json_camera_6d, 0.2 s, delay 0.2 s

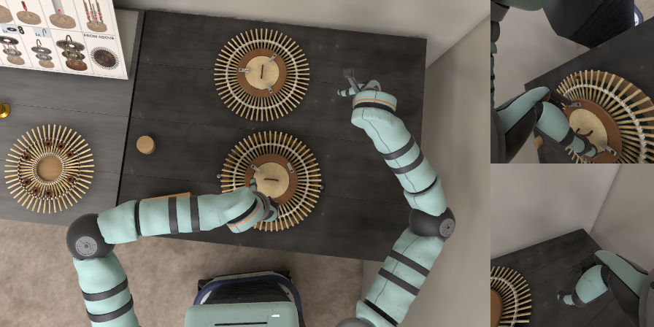R 241 -174 1039, -48 -15 87, 84 -36 40, 19, tips 13 18 105, 13 61 105, 5 36 62. L 47 74 1059, 4 -51 86, -62 -69 -38, 55, tips 13 7 104, 12 -85 105, 5 -36 63. Base. Camera 1137, 0 -13 -99
{"right": {"position": [0.241, -0.174, 1.039], "rotation": [-0.253, -0.920, -0.301, 0.842, -0.362, 0.400], "gripper": 0.019, "thumb": [0.013, 0.018, 0.105], "index": [0.013, 0.061, 0.105], "middle": [0.005, 0.036, 0.062]}, "left": {"position": [0.047, 0.074, 1.059], "rotation": [-0.784, 0.519, 0.340, -0.619, -0.689, -0.377], "gripper": 0.055, "thumb": [0.013, 0.007, 0.104], "index": [0.012, -0.085, 0.105], "middle": [0.005, -0.036, 0.063]}, "base": [0.000, 0.000, 0.000]}

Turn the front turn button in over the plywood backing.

{"right": {"position": [0.242, -0.174, 1.039], "rotation": [-0.253, -0.920, -0.301, 0.842, -0.362, 0.401], "gripper": 0.019, "thumb": [0.012, 0.018, 0.105], "index": [0.012, 0.061, 0.105], "middle": [0.005, 0.036, 0.063]}, "left": {"position": [0.044, 0.054, 1.062], "rotation": [-0.784, 0.518, 0.341, -0.619, -0.690, -0.376], "gripper": 0.055, "thumb": [0.013, 0.007, 0.104], "index": [0.012, -0.085, 0.105], "middle": [0.005, -0.036, 0.063]}, "base": [0.000, 0.000, 0.000]}
